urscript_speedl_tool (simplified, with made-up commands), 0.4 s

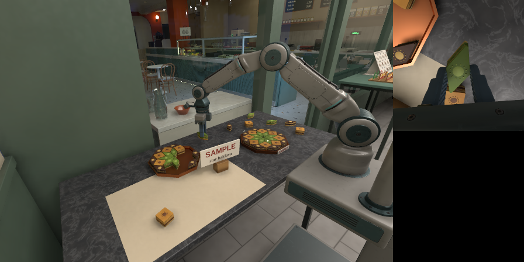R 9 460 908, 0 100 0, 31 0 95, 30. Base. Camera 1415, -3 44 90, 100 6 0

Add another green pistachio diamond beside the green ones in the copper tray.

speedl(in_tool([0.079, -0.218, 0.004, 0.00, 0.01, -0.17]), a=5)
rq_move(195)
set_base([0.000, 0.000, 0.000])
